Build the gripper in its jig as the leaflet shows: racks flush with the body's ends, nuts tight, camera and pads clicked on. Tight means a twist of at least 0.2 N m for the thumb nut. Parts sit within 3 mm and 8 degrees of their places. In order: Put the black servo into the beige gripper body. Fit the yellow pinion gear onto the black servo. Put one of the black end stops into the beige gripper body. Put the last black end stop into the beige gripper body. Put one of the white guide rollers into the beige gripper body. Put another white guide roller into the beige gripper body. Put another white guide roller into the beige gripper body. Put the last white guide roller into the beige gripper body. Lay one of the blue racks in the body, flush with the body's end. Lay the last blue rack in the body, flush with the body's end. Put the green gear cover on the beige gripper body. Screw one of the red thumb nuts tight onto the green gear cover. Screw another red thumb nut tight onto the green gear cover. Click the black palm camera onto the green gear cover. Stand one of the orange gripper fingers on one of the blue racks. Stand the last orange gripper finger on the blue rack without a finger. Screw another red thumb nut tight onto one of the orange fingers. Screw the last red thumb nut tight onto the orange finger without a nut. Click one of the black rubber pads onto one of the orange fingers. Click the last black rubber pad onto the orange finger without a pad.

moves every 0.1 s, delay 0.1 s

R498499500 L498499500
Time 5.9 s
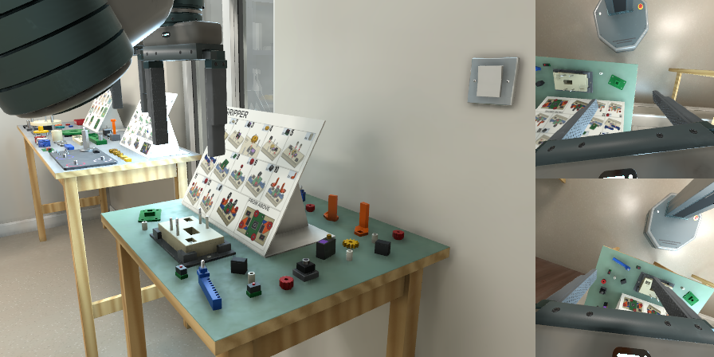C514 R470529406500600500427500568128e459492328 L416524511500600500427500568128e346460558

R498497500 L498498500
R498493500e500494501 L498494500e502496499
R499487500e500488501 L499488500e502490499
R499481500e500481500 L499481500e502483499
R498475500e500475501 L498475500e502478499
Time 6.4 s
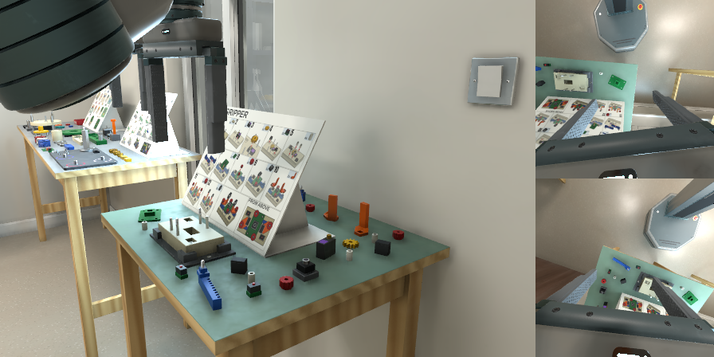C514 R470526406500600500427500568128e459489328 L416521511500600500427500568128e346457558

R498469500e501471501 L498469500e501474499
R498468500e501470501 L498468500e501473499
R498470500e501471501 L498470500e501473499
R498472500e500472501 L498472500e502474499
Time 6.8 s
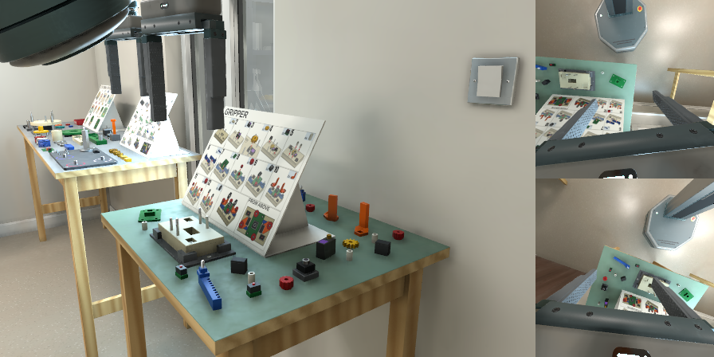C514 R470517407500600500427500568128e460480329 L416512511500600500427500568128e345448558

R499472500e500472501 L498473500e502474499
R499471500e500472501 L498472500e502474499
R498472500e500473500 L498473499e502475499
R498474499e500474500 L498474499e502476500
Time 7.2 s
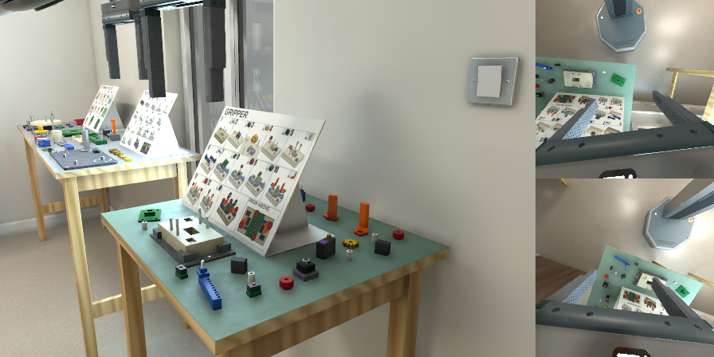C514 R470508407500600500427500568128e460471329 L416503511500600500427500568128e345439558

R498473499e500473500 L498473500e502475500
R498472500e500472500 L498472500e502474500
R498471500e501471501 L499471500e502473499
R498471500e501471501 L498472500e502474499
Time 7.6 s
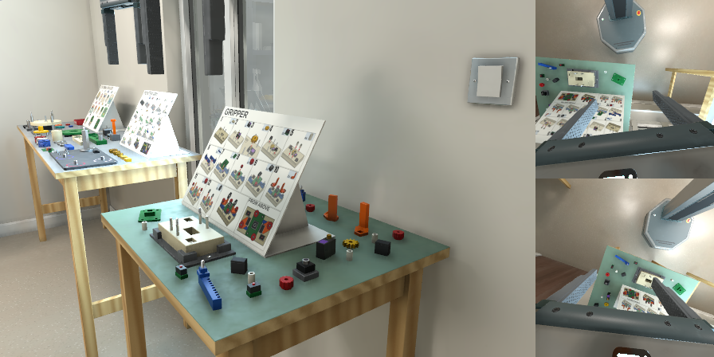C514 R470499406500600500427500568128e460462328 L416494511500600500427500568128e345430558

R498471500e500472501 L498472500e502474499
R498472500e500472501 L498473500e502475499
R498474500e500473500 L498474500e502476499
R498474500e500474501 L498474500e502476499
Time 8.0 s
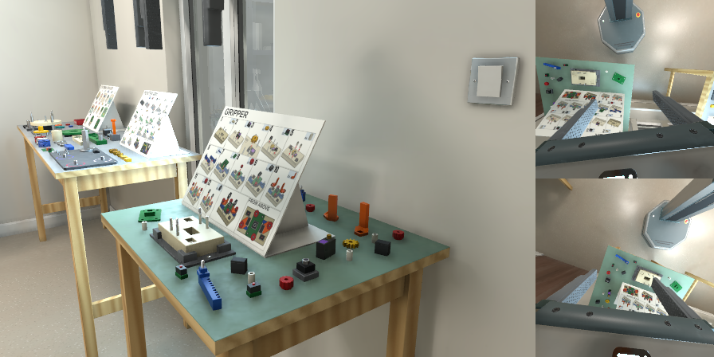C514 R470490406500600500427500568128e459453328 L416485511500600500427500568128e345421558

R498474500e500474501 L498474500e502476499
R498475500e501475501 L498475500e502476500
R498475500e500474500 L498475500e502476500
R498478500e500475500 L498478500e502477500
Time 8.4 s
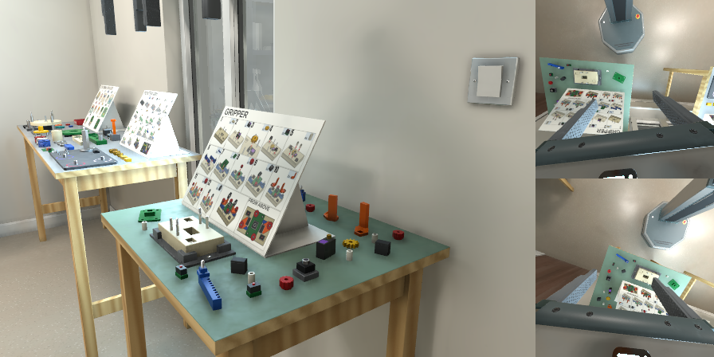C514 R470482407500600500427500568128e460445329 L416477511500600500427500568128e345413558

R498482500e500479499 L498482500e502481500
R498488500 L498489500
hold
hold
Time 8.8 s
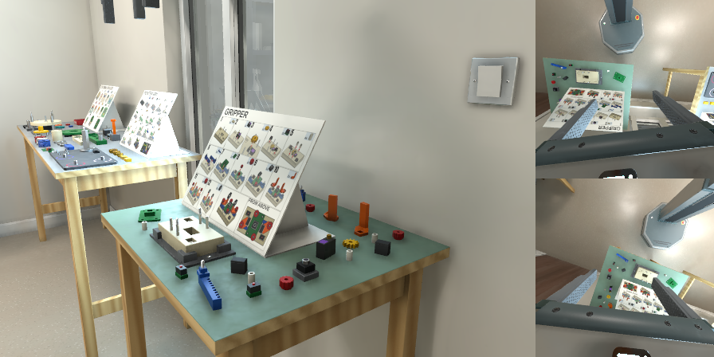C514 R469476407500600500427500568128e459440328 L416472511500600500427500568128e346408558

L499498500
hold
hold
R498498499
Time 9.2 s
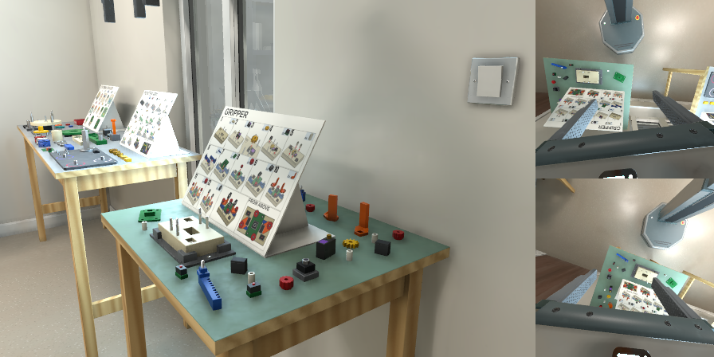C514 R470476407500600500427500568128e459440328 L416471511500600500427500568128e346408558

B502497498
B509491494
B518482489
B526473483
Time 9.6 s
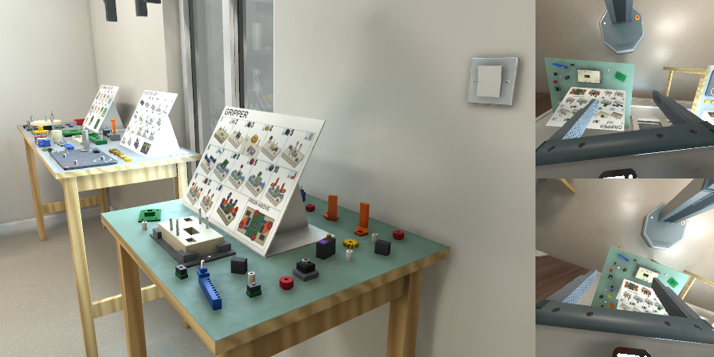C514 R473475404501600500428501569128e463440326 L421471509501600500428500569128e353408558

B532464478
B538458474
B542454471
B544452469
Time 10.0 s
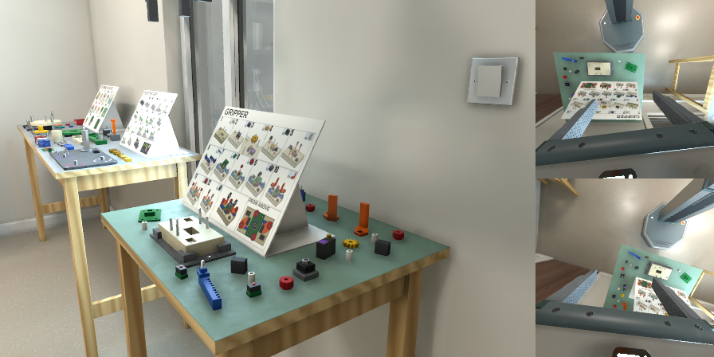C514 R496476392500600500433500575128e478440315 L453472501500600500433500574128e386408554

B543452469
B542454471
B539458473
L496498501 B534463477
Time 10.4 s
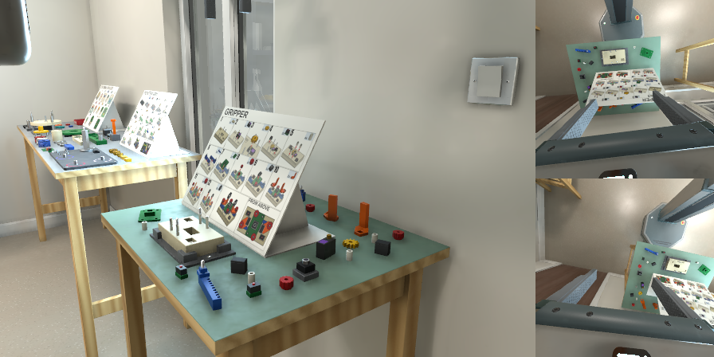C514 R519476376500600500440500580128e495440301 L486471488500600500440500580128e424407548

B527470481
B520479486
B511489492
hold
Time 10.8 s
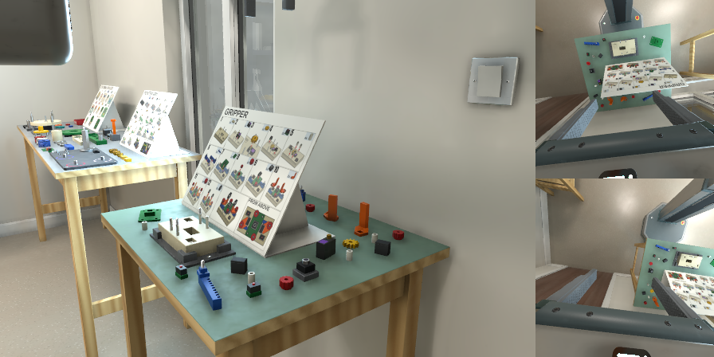C514 R531477367499600500444500583128e503440293 L502471481499600500444499583128e442407543

hold
hold
hold
hold
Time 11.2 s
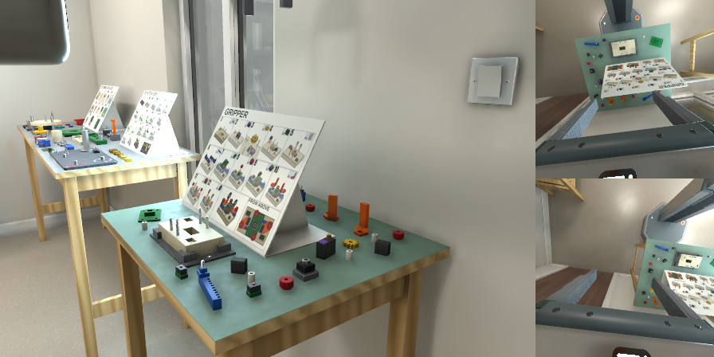C514 R529475368500600500443500582128e503440294 L500471482500600500443500582128e442407543

hold
hold
hold
hold
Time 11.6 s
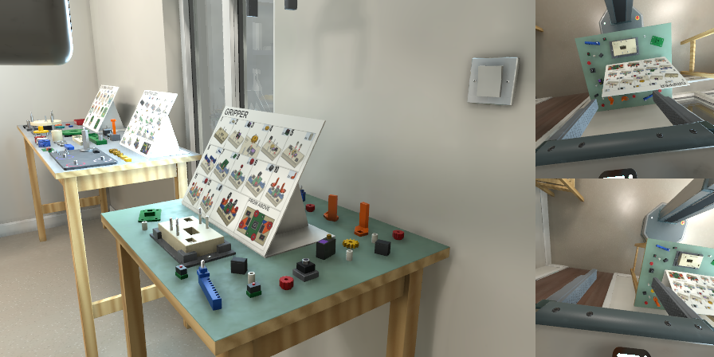C514 R530476367500600500444500583128e503440293 L501471481500600500444500583128e442407543

R497498501 L497499501
hold
R501501500
R503501501499501500500
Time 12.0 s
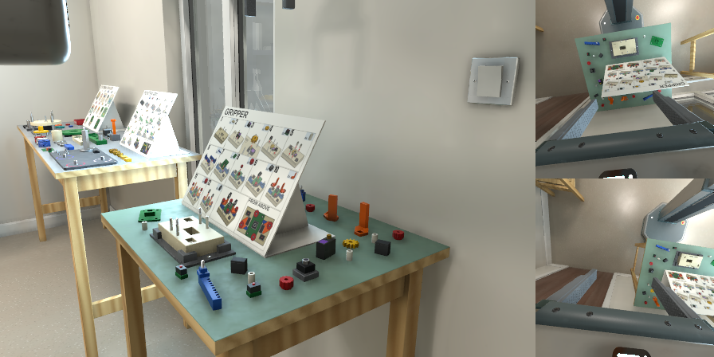C514 R530476368500600500443500583128e503440294 L501471481500600500443500582128e442408543

R503500503498501499500
R504499505498501498500
R505500506497501498500
R507502508497502498500
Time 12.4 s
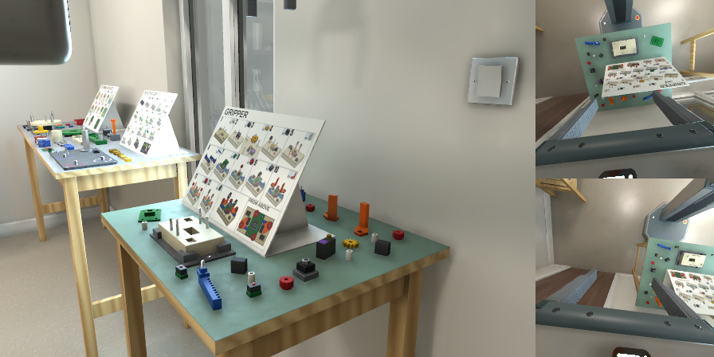C514 R532477369501600497444503583128e504436295 L501471481500600500443500582128e442408543

R510503509497502497500e510487511
R511504511497501497500
R512505513497500497500
R513507516496500497500e515483517
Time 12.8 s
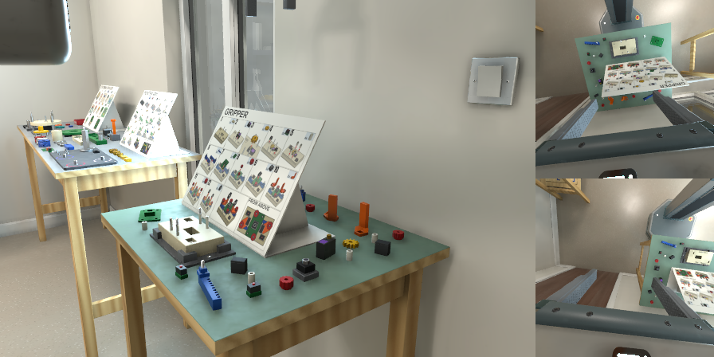C514 R536478372504600494446507584128e507431298 L501471481500600500443500582128e442408543

R513508519496500496500e517484520
R513511523497499496500e519486523
R513513526497498496500e520488524
R512516529498498497500e522490528
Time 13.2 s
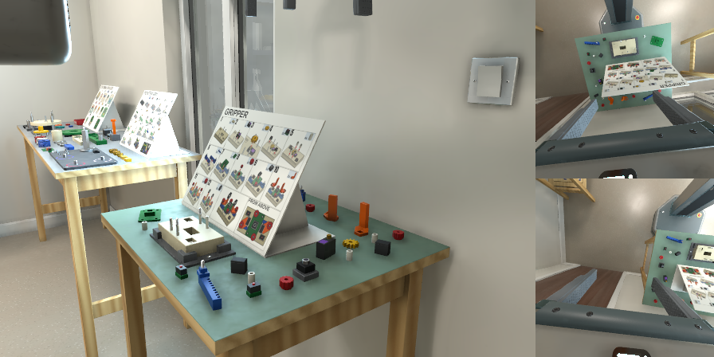C514 R541482379507599489446513583128e513426305 L501471481500600500443500582128e442407543

R511519532498497497500e524493531
R510522535498496498500e525496532
R507525537499495498500e526501536
R505528539500495499500e525504535
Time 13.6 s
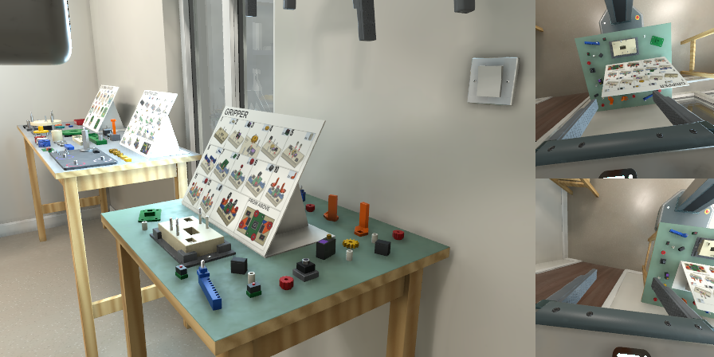C514 R545489390510599486443517580128e521424316 L501471481500600500443500582128e442407543

R502531542501495499500e525508536
R499533543502495500500e524511537
R495535543502494501500e523515536
R491536543502494502500e522518536
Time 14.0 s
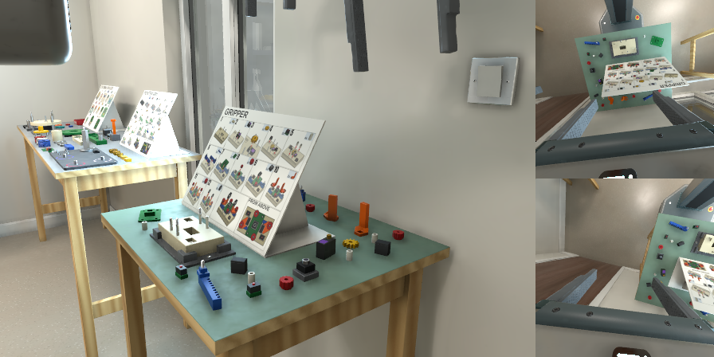C514 R546500404511599487438517577128e529427328 L501471481500600500443500582128e442407543

R488536543503494502500e521523537
R486536542504495502500e518524533
R484536540504495503500e516526532
R481535538504495503500e514527531
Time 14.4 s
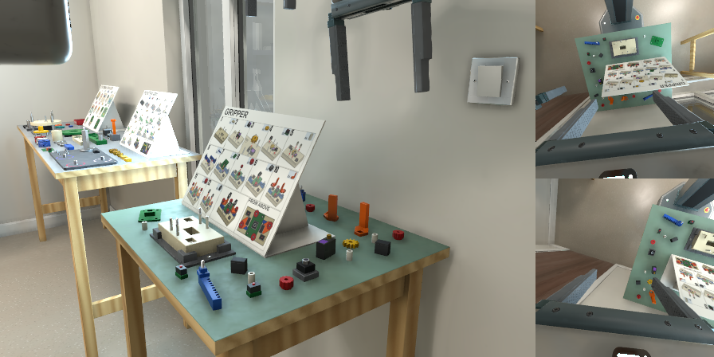C514 R542513418508599491433512573128e535434340 L501471481500600500443500582128e442407543

R480533535504495504500e512528528
R479531533505496504500e509527524
R480528529505497504500e507525521
R480524526504497503500e506523520
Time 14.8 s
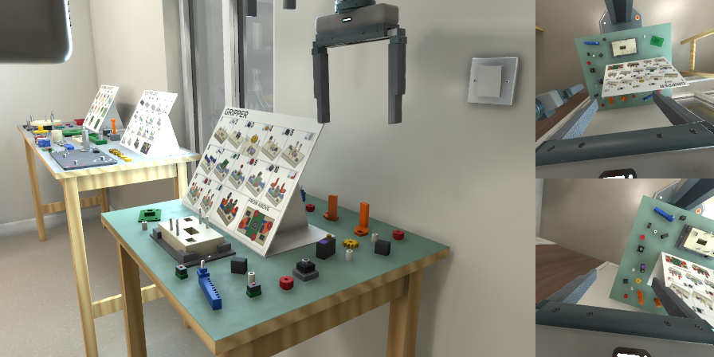C514 R536524429504600496429506570128e539443348 L501472481500600500443500582128e442408543

R482520522503497503500e504520518
R484517518503498503500e503520516
R486513514
R489509511502499502500
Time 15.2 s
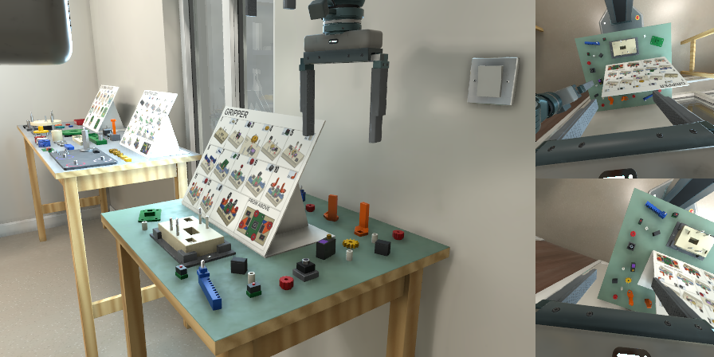C514 R531530436501600499427501568128e540449353 L501471481500600500443500583128e443407543

R493506506
R496502503
hold
hold
